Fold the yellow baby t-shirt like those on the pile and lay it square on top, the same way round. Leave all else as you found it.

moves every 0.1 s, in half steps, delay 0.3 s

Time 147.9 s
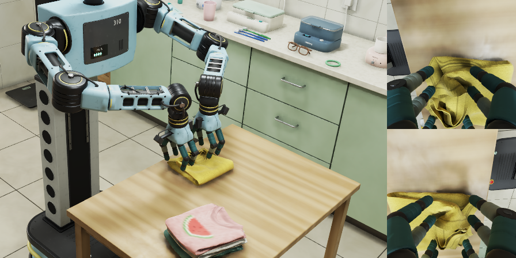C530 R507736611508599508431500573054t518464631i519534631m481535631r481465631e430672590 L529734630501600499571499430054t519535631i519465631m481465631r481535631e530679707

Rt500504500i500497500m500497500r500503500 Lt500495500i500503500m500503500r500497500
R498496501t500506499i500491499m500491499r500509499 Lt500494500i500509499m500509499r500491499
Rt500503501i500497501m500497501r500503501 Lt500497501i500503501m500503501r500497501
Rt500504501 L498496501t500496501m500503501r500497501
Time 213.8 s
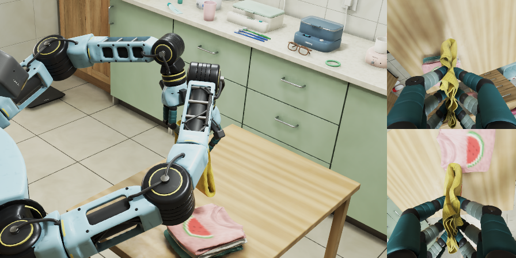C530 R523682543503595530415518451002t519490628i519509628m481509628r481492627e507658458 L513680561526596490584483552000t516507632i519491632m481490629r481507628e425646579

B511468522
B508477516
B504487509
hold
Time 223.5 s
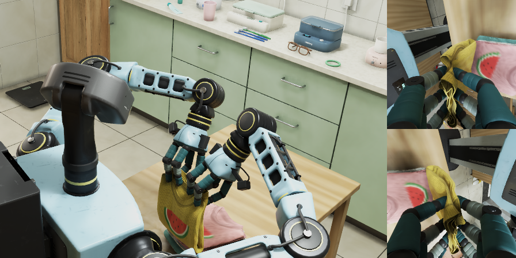C530 R520697509447585492427451453002t519492627i519510629m481510629r481493627e564674444 L509696528473584454570550550000t516506631i519490632m481490629r481506627e451655576

R528514518496500506500 L528516518495500508500
R527514516496500508500 L527516516496500508500
R524516514496500508500 L524516514496500506500
R524516513496500506500m500464473 L523516515498500505500
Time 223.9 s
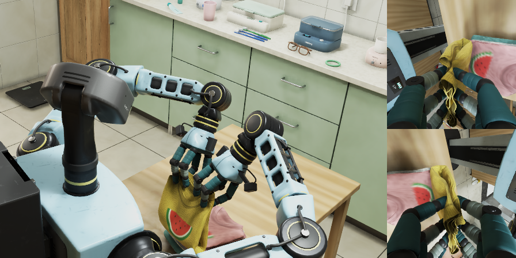C530 R525700513444583490429447454002t519492627i519510629m481510629r481493627e563676446 L514699531469582452568554549000t516506631i519490632m481490629r481506627e455657575

R521518511496500506500 L520516514498500505500
R519518512 L519514512498500505500
R517518511497500503500 L517516511498500505500
R517518511497500503500 L517516511497498503500
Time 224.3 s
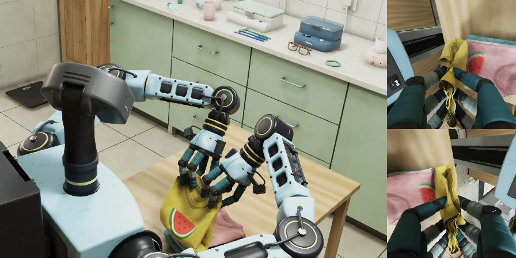C530 R529702515441580488431443455002t519492627i519510629m481510629r481493627e562677449 L518702533467580450567557548000t516506631i519490632m481490629r481506627e460660573

R514516510497500503500 L514516510497500503500
R514516510 L512516510
R511512507499500503500 L509514507499500503500
R508510505 L507512506
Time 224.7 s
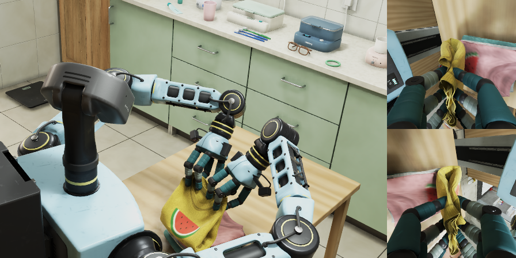C530 R532706517439578487433440456002t519492627i519510629m481510629r481493627e561679452 L521704536465578449565560546000t516506631i519490632m481490629r481506627e463662572

hold
hold
R500500500
hold
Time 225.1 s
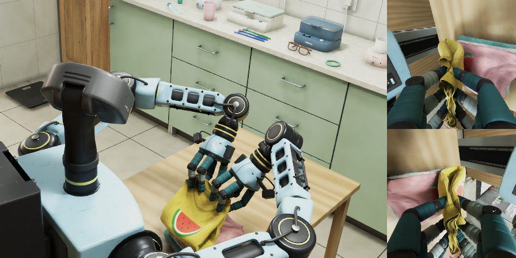C530 R533708519438578486433439457002t519492627i519510629m481510629r481494627e560680453 L523707537464577448565561546000t516506631i519490632m481490629r481506627e465663571

hold
hold
hold
R499500498 L503502501499500503500
R501502497499500503500 L506504504
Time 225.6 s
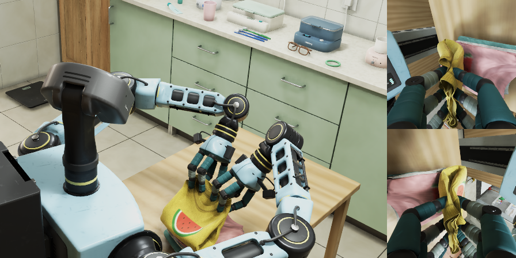C530 R534708519439578486433439457002t519492627i519510629m481510629r481494627e560680453 L523707537464577448565561546000t516506631i519490632m481490629r481506627e465663571

R506504500 L509506507
R510506503e495494510 L511506507
R513508506 L511508507
R513510506498500501500 L512510509500498500500
R514512508 L514512510
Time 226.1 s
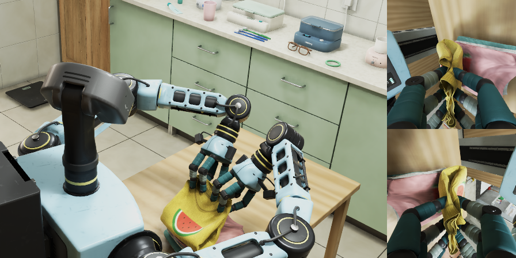C530 R534708519438577486434438457002t519492627i519510629m481510629r481494627e560680454 L524708538463577448564562545000t516506631i519490632m481490629r481506627e467664570

R514514510 L516514509499498503500
R514518510 L516516509499500503500
R514520510499500503500 L514518510
R514524508 L514524510
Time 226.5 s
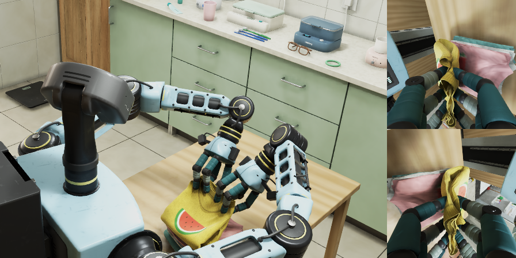C530 R537710521437576485434438458002t519492627i519510629m481510629r481494627e558679456 L526709540463576447564562546000t516506631i519490632m481490629r481506627e470666569

R514526508 L512528509499500503500
R511528507 L511528507
R511528507500500500500 L510526505
R508526505498500501500 L510524503
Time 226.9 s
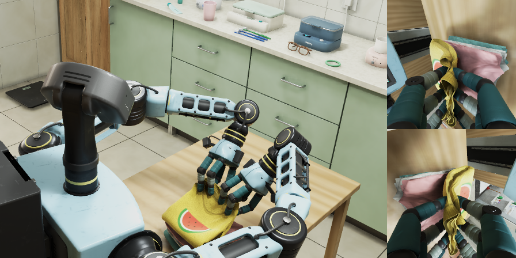C530 R539714523436575484435436458002t519492627i519510629m481510629r481494627e556681459 L529713542462576447563563545000t516506631i519490632m481490629r481506627e473668567

R508524504 L507524502
R504522501 L504522501500500500500
R504520501501500502500 L503520501499500503500
R504518499 L503518501
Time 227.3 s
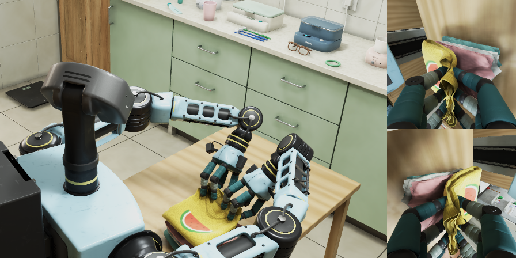C530 R542719524436575484436436458002t519492627i519510629m481510629r481494627e554682462 L531718543461575446562564544000t516506631i519490632m481490629r481506627e476671565

R502516499 L503516501
R499514498 L501514502
R497510499 L500510500
hold
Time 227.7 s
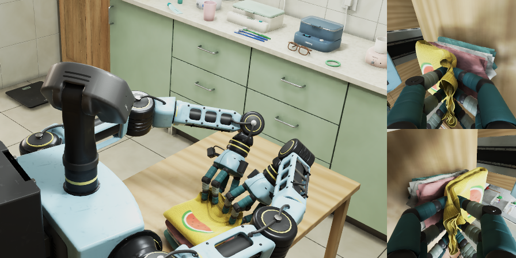C530 R543722525435574484436435458002t519492627i519510629m481510629r481494627e553684463 L532721544460574446561565544000t516506631i519490632m481490629r481506627e478673563

R499502496498500501500
R499500496
hold
hold
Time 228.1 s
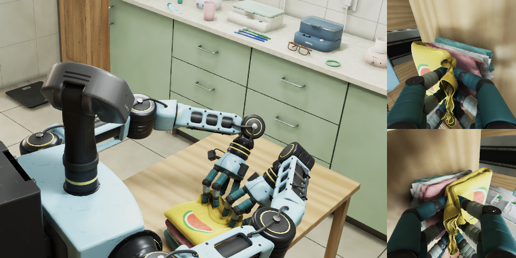C530 R543724525435574484436435459002t519492627i519510629m481510629r481494627e553684463 L533723544460574446561565544000t516506631i519490632m481490629r481506627e478674563

R499498498503500497500 L498498501501498497500
R501498502505500496500 L499498503
R503500503504500494500 L501498504502500495500
R504500505504500494500 L504498505504500494500
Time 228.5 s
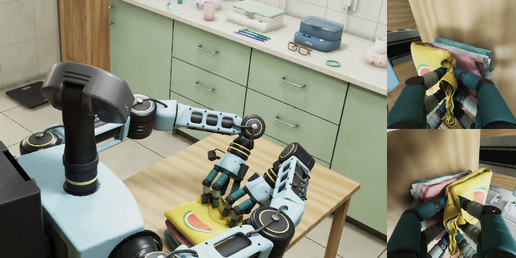C530 R543724525435574483437434459002t519492627i519510629m481510629r481494627e552684464 L533723544460574446562565544000t516506631i519490632m481490629r481506627e478674563

R506500504504500494500 L506498504504500494500
R503498503t500521488 L504498505
R503498501503500497500 L501498504501500497500
hold
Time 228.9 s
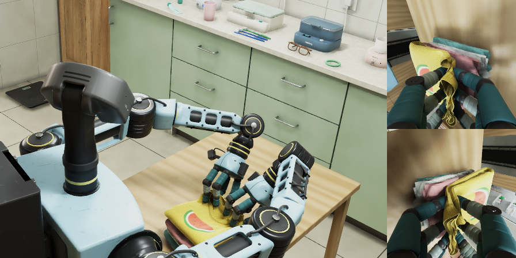C530 R544724526437576485435438457002t519492627i519510629m481510629r481494627e552684464 L533723545463576447563563545000t516506631i519490632m481490629r481506627e477673563

hold
R497500497
hold
hold
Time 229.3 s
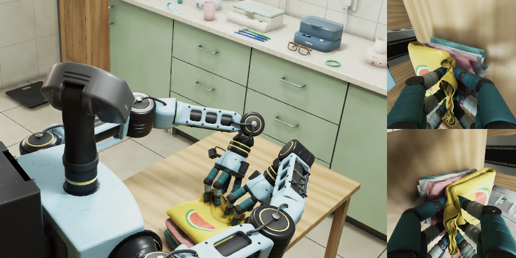C530 R544724527438578486433439456002t519492627i519510629m481510629r481494627e552683464 L534723546464577447564562546000t516506631i519490632m481490629r481506627e477673563

hold
R493490492i500464473r500531477 L491494493503500497500t503470479i500545463r500469477
R490482489501500497500t500513494i500473483m500473483r500523486 L485488488505500496500t503478486i500536475m500529482r500476485
R492480490504500494500t500491502i500500498m500500498r500495500 L488484490506500493500t502502497i500507493m500504496r500501499e480476514
R497482492505500492500t500488504i500509502m500509502r500487504 L493484494505500492500t502507500i500498498m500497501r500507503
R503486497507500491500t500474504i500525502m500525502r500472504 L499486498507500489500t502521501i500482499m500483502r500521504
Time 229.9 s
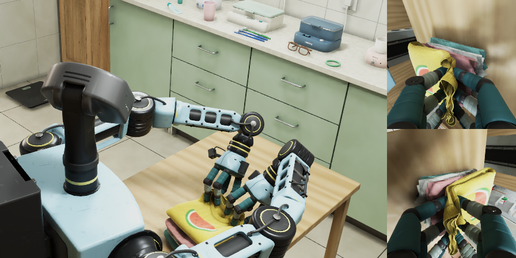C530 R543723526439578487433440456003t519491627i519510629m481510629r481493627e554683462 L533722545465578449565560547000t517506631i519490632m481490630r481506627e476672565

R505486502509500488500t500487503i500516503m500516503r500483504e507482491 L503488501508500486500t501513501i500488500m500489502r500515504
R508488504510500486500t500485501i500518501m500518501r500482501 L504488505510500486500t501518500i500481500m500482501r500519502
R508488504510500486500t500497500i500506500m500505500r500495500 L507486506510500486500t500504500i500494500m500495500r500505500
R507488502510500486500t500487499i500515499m500514499r500485499 L506484504510500486500t500513500i500486500m500486500r500513500
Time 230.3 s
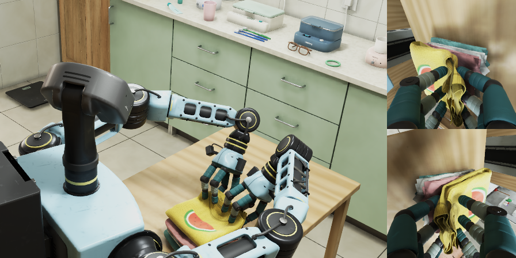C530 R544721526443581489430445454039t519471631i519526631m481527631r481474631e556682459 L533720545469582452568554549026t519522631i519479631m481479631r481521631e473668567

R505484502510500486500t500478500i500523500m500523500r500477500 L505484502510500486500t500521500i500478500m500478500r500522500
R505480502512500485500t500472500i500531500m500531500r500469500 L505478502510500486500t500531500i500468500m500467500r500532500
R505478502510500486500i500525500m500525500r500475500 L505476502510500486500t500528499i500470500m500469499r500531499
R504482501t500487499i500515499m500515499 L503480501t500518499m500480499r500520499
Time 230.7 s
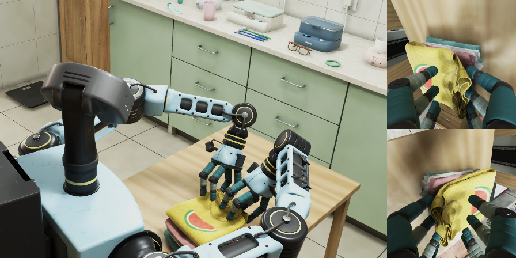C530 R546719527450587494426454451069t519457632i519541632m481541631r481459632e558679457 L534718546477587456573545552057t519538632i519464631m481464632r481536632e470665568

R502490499504500494500 L502488499504500494500i500490499
R499496498 L499496498
hold
hold
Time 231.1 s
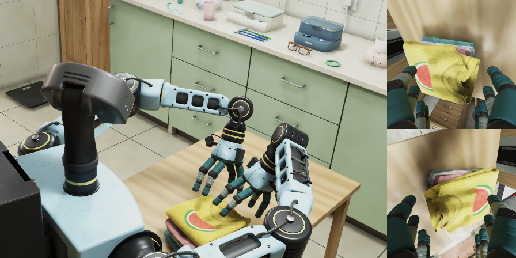C530 R547716528456590498423461449112t519434631i519566632m481566631r481434632e559677455 L535715546482590461575538554111t519566631i519435631m481435631r481565631e468663569

R499492496 L497492499502500499500
R498484494503500497500 L497484499503500497500
R497474492504500494500 L495474498504500494500
R495468491505500492500 L494468496505500492500
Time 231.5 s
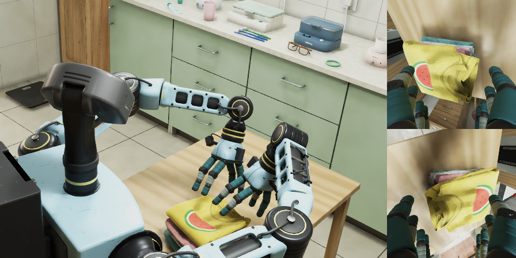C530 R547716528456590499423462449112t519433631i519567631m481566631r481433632e559677455 L535714546482590461575538554111t519566631i519434631m481434631r481566631e468663569

R491462488507500489500 L490462495507500489500
R489458487509500488500 L487460494509500488500
R487454483510500486500 L483456494510500486500
R487452481511500483500e511470471 L480454492511500483500
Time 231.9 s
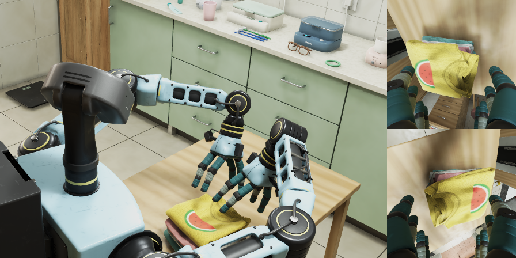C530 R546711527460592501421467448112t519433631i519567631m481566631r481433632e560675453 L535710546486592464577533555111t519566631i519434631m481434631r481566631e465660570

R482452475512500481500 L474454493513500483500
R476454470514500480500 L468454488514500480500
R471458466514500480500 L462456484514500480500
R470460464513500483500 L456460480512502481500
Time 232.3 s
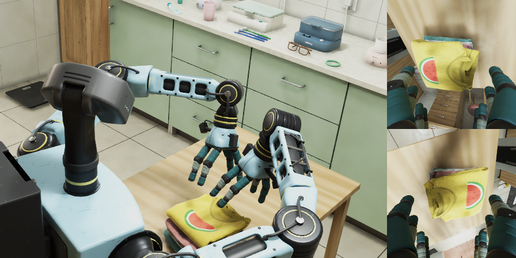C530 R545703524470595508418478447112t519433631i519567631m481566631r481433632e562670447 L532702546495595470579522557111t519566631i519434631m481434631r481566631e458655572

R470464464511500483500 L456466480511502483500
R472470465510500486500 L459472481510502486500e451482507
R476476470509500488500 L464478483509500488500
R480482475507500491500 L470482488507500491500
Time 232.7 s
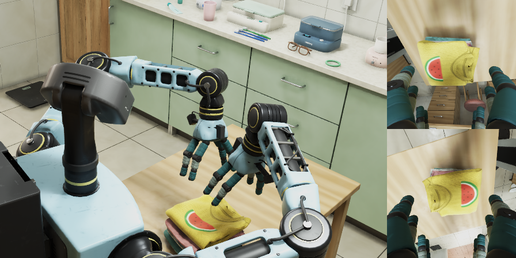C530 R540697519481597516416492446112t519433631i519567631m481566631r481433632e564666440 L525695543507597477581508558111t519566631i519434631m481434631r481566631e448651575

R487488483 L480490492504500494500
R492496490
L497498497
hold
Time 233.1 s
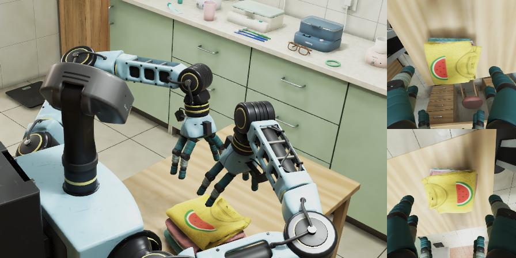C530 R537693515487597520416500446112t519433631i519567631m481566631r481433632e565664436 L520692541513597482582499558111t519566631i519434631m481434631r481566631e441649576

hold
hold
hold
R500496487499500498500 L491496503
R502492476 L482492509503500501500
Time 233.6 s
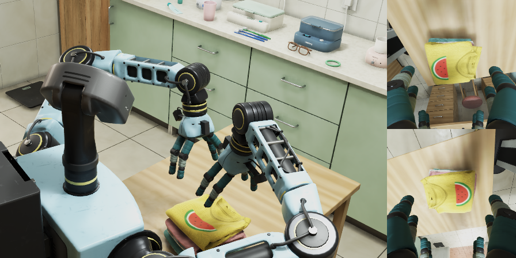C530 R537693514487597520416500446112t519433631i519567631m481566631r481433632e565664436 L520692541513597482582499558111t519566631i519434631m481434631r481566631e441649576

R503488463497500497500 L471488515
R504486452497498497500 L464486519503500503500
R508484442494498496500e505490460 L455484523503500503500
R511482436 L448482527506500504500
R512478429494500496500 L443480531506500504500
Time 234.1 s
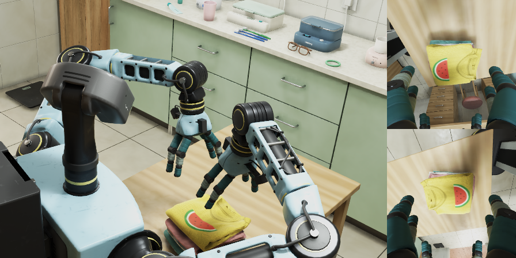C530 R537692510488597519416501446112t519433631i519567631m481566631r481433632e566664432 L517691543513598483582499558111t519566631i519434631m481434631r481566631e437650576

R512476423494500496500 L440480533507500506500
R515476420492500496500 L438478533507500506500
R516476422492500496500 L435478532507500506500
R515478424492500496500 L436478530506500504500
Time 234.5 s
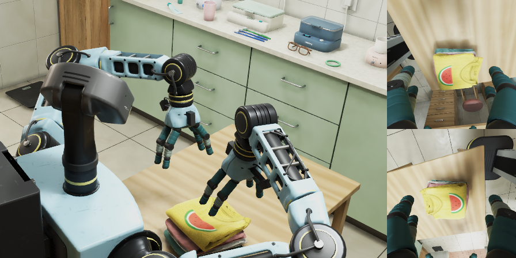C530 R539689500490598517416501445112t519433631i519567631m481566631r481433632e567663423 L508688548511598485582499558111t519566631i519434631m481434631r481566631e429651578

R512478428492498496500e495492444 L438480527506500504500
R509482433492498496500e491486446 L445482524506500504500
R508486440e488482449 L453484524
R507488450495500498500e489488459 L462488518504500505500
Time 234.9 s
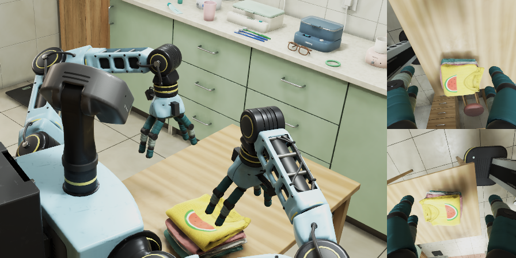C530 R542685487493599514416501445112t519433631i519567631m481566631r481433632e567663413 L498684553509599489581499558111t519566631i519434631m481434631r481566631e421653578

R507490461e493494469 L469490514
R504494475 L479494508
R502498487497500499500
hold
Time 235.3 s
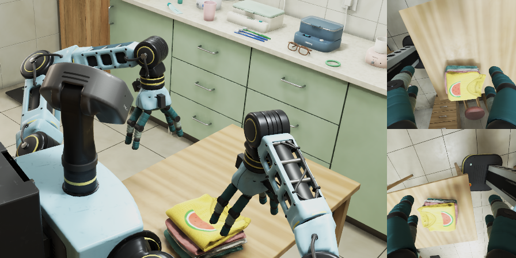C530 R544683476494599511417501445112t519433631i519567631m481566631r481433632e565660405 L489682557507599491581499558111t519566631i519434631m481434631r481566631e415655578

hold
hold
R497498499
hold
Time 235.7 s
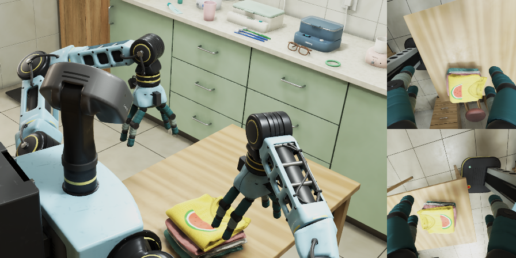C530 R544683475495599510417501445112t519433631i519567631m481566631r481433632e565660404 L488681558507599491581500558111t519566631i519434631m481434631r481566631e415656578

hold
hold
hold
hold
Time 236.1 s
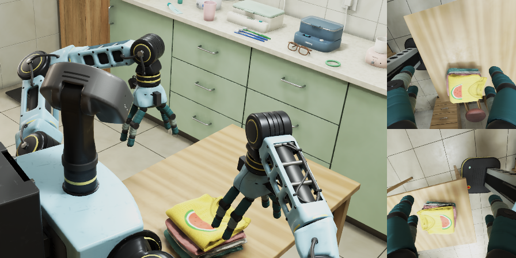C530 R544682475495599510417501445112t519433631i519567631m481566631r481433632e565660405 L488681558506599491581500558111t519566631i519434631m481434631r481566631e415655578

hold
hold
hold
hold
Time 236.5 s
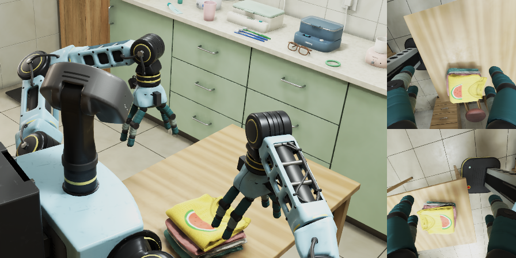C530 R544682475495599510417501445112t519433631i519567631m481566631r481433632e565660405 L488681558506599491581500558111t519566631i519434631m481434631r481566631e415655578

done
